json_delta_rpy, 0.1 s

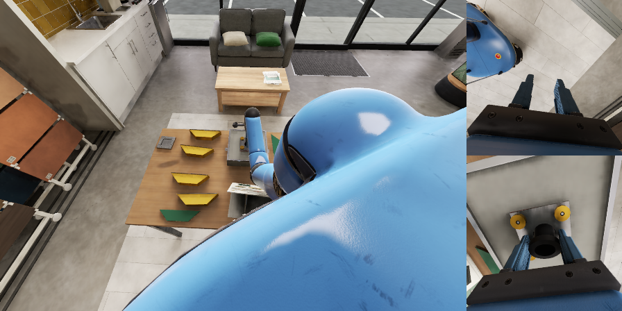R 467 -511 89, 1 -1 -100, 71 -70 1, 52. L 88 533 33, 0 0 -100, 38 93 0, 40. Base. Camera 79 -44 855, 41 -36 -84, -66 -75 0

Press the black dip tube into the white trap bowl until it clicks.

{"right": {"position": {"x": 0.2, "y": 0.0, "z": -1.1}, "grip": 0.45}}
